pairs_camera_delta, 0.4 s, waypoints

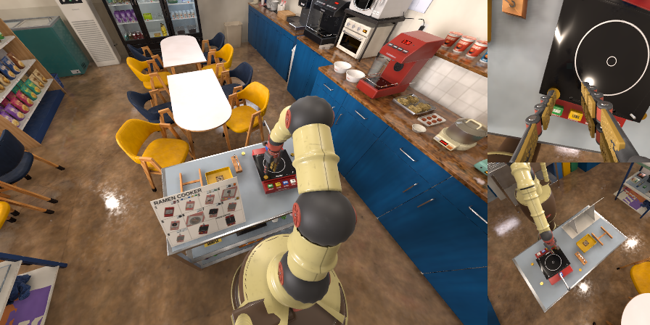R 160 45 1067, 0 60 80, 83 -44 34, 44. Base. Head -19 53. Camera 1014, 0 -60 -80

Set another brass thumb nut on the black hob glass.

position x=+66 y=-59 z=+42 rotation rx=-0.1 ry=-21.0 rz=-27.9 | base forward=+0 left=+0 turn_left=+0.0
